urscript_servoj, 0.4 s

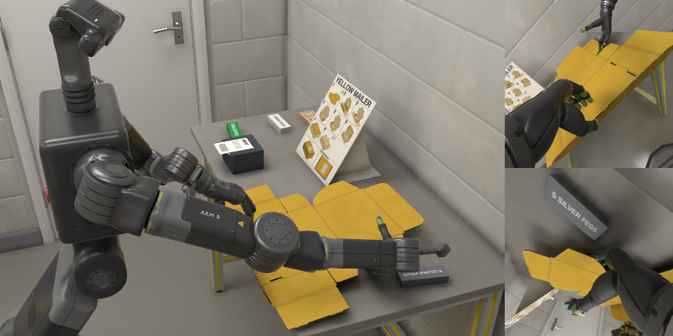R joints 66 20 -61 20 117 -74 83, 643 -160 883, 18 98 -3, 0 -3 -100, 96, tips 15 -12 123, 20 96 126, 4 106 125, -13 107 121, -28 104 102. L joints 25 21 -63 135 -5 -98 53, 325 17 891, 13 -3 -99, -96 23 -14, 36, tips 15 -21 124, 21 -73 126, 4 -72 125, -13 -72 122, -28 -75 109. Torso joints 327. Base. Camera 20 -1186 1802, 24 82 -51, 95 -30 -3
servoj([1.1556, 0.3449, -1.0718, 0.3526, 2.0393, -1.2908, 1.4454]) # right
rq_move(0) # right
set_thumb([0.015, -0.012, 0.123]) # right
set_index([0.020, 0.096, 0.126]) # right
set_middle([0.004, 0.106, 0.125]) # right
set_ring([-0.013, 0.107, 0.121]) # right
set_little([-0.028, 0.104, 0.102]) # right
servoj([0.4283, 0.3662, -1.0925, 2.3499, -0.0891, -1.7150, 0.9272]) # left
rq_move(158) # left
set_thumb([0.015, -0.021, 0.124]) # left
set_index([0.021, -0.073, 0.126]) # left
set_middle([0.004, -0.072, 0.125]) # left
set_ring([-0.013, -0.072, 0.122]) # left
set_little([-0.028, -0.075, 0.109]) # left
set_torso([0.327])
set_base([0.000, 0.000, 0.0000])

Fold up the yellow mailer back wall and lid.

servoj([1.1550, 0.3469, -1.0722, 0.3573, 2.0389, -1.2897, 1.4476]) # right
set_index([0.021, 0.094, 0.128]) # right
set_ring([-0.013, 0.107, 0.122]) # right
set_little([-0.028, 0.105, 0.103]) # right
servoj([0.4639, 0.3386, -1.0475, 2.3716, 0.0068, -1.7928, 0.8852]) # left
set_ring([-0.013, -0.073, 0.122]) # left
set_base([0.000, 0.000, 0.0001])
